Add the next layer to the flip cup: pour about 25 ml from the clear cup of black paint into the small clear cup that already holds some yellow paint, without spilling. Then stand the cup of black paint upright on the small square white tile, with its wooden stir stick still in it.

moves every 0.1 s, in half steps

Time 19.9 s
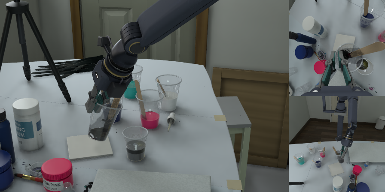C526 R472624486457584533584524549007e559536457

R483506507513470484500
R483508507513470487500
R485512508514470489500
R485514508514470489500
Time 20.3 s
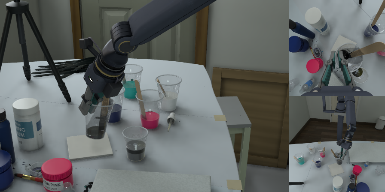C526 R468626487459585532572508569007e557542462

R482512509514470489500
R484512510514470489500
R487518509513472491500
R487526507513476493500
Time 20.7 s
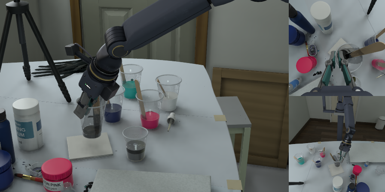C526 R464629489459585532554495584007e555548466

R491532504509482496500
R495534502506488496500
R497530501
R498522499
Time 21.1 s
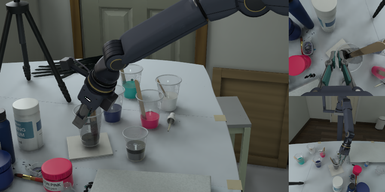C526 R463636490458585532545489588007e554556467

R498514499
R500508500
hold
hold
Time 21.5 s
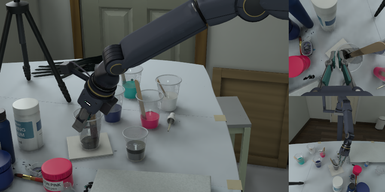C526 R463638490458585532546489588007e554558467

hold
hold
hold
hold
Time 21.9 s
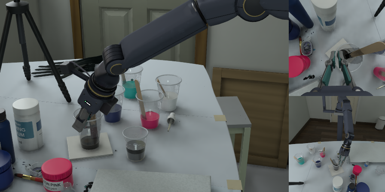C526 R463638490458585532546489588007e554557467

hold
hold
hold
hold
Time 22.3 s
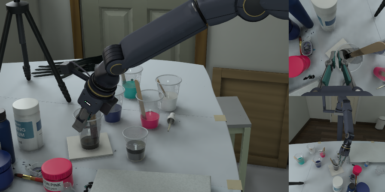C526 R463638490458585532546489588007e554557467

R500502500500500500529
hold
hold
hold
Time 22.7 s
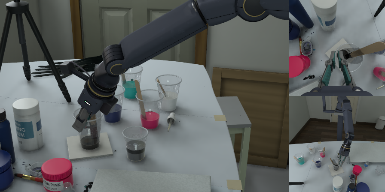C526 R463638490458585532546489588007e554558467

hold
hold
hold
hold
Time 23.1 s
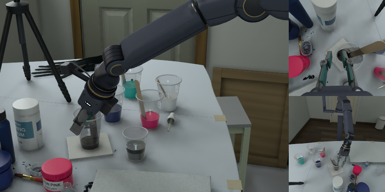C526 R463638490458585532546489588033e554558467

hold
hold
R501496498
R506490496
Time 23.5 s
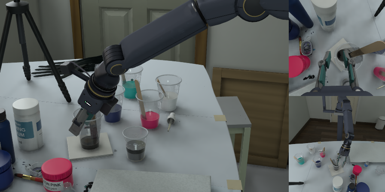C526 R463638490458585532546489588036e554557466

R511478492
R518462487
R526446479
R533430474
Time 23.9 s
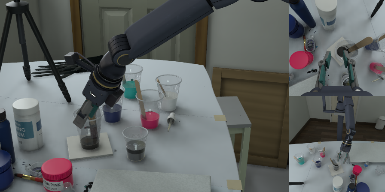C526 R467630487458585532545489588036e556545464

R537424471
R537426471
R532436476
R521456484
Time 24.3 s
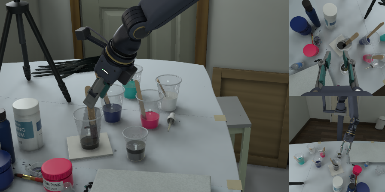C526 R475614481457584532545489588036e563527460

R513476491
R506490496
hold
hold
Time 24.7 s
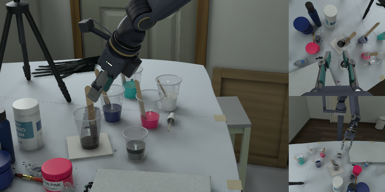C526 R477611480458585532545489588036e565524459

hold
hold
hold
hold
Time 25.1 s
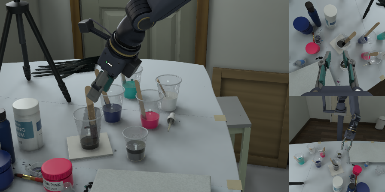C526 R476611480458585532546489588036e564524459

hold
hold
hold
hold
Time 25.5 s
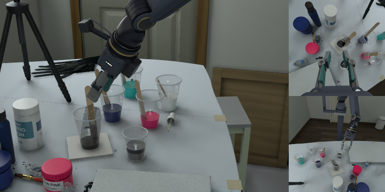C526 R476611480458585532546489588036e564524459

hold
hold
hold
hold
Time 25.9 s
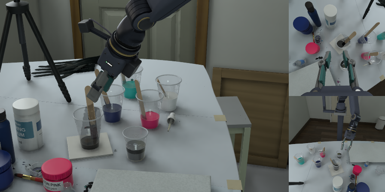C526 R476611480458585532546489588036e564524459

hold
hold
hold
hold
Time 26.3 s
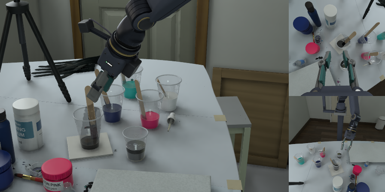C526 R476611480458585532546489588036e564524459

hold
hold
hold
hold
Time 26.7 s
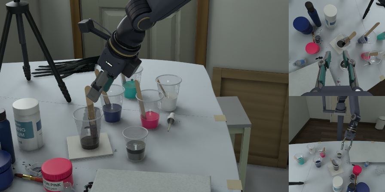C526 R476611480458585532546489588036e564524459

hold
hold
hold
hold
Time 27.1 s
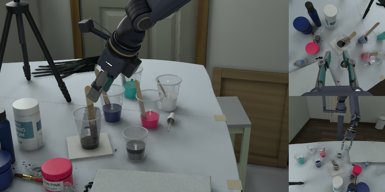C526 R476611480458585532546489588036e564524459

done
